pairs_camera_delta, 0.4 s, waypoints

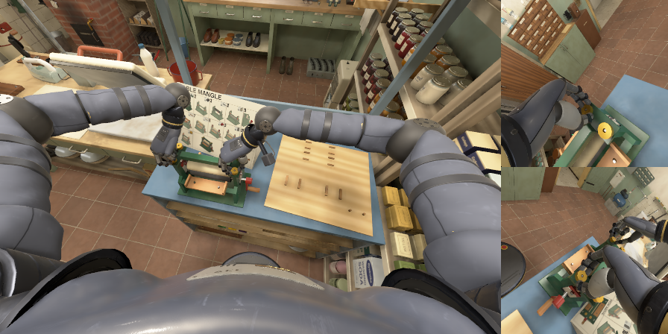R -54 9 612, 0 52 85, -99 13 -8, 17, tips 14 31 124, 23 64 125, 6 62 125, -10 41 57, -21 41 52. L -281 -34 637, 1 52 86, 59 -69 42, 17, tips 16 -31 124, 24 -62 125, 6 -64 125, -10 -41 57, -22 -41 51. Base. Camera 747, 0 -52 -85

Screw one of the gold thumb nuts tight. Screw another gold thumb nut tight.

R: position x=-2 y=+1 z=+0 rotation rx=+0.0 ry=+0.5 rz=+0.9 grip=-15 thumb thumb_x=+3 thumb_y=+15 thumb_z=-4 index index_x=-1 index_y=-6 index_z=-2 middle middle_x=+0 middle_y=-5 middle_z=-2 ring ring_x=+0 ring_y=+1 ring_z=-1 little little_x=+0 little_y=+1 little_z=-1 | L: position x=-1 y=+2 z=-2 rotation rx=+0.0 ry=+0.5 rz=+0.9 grip=-14 thumb thumb_x=+0 thumb_y=-16 thumb_z=-5 index index_x=-1 index_y=+6 index_z=-2 middle middle_x=+0 middle_y=+6 middle_z=-2 ring ring_x=+0 ring_y=-1 ring_z=-1 little little_x=+0 little_y=+0 little_z=+0 | base forward=+0 left=+0 turn_left=+0.0
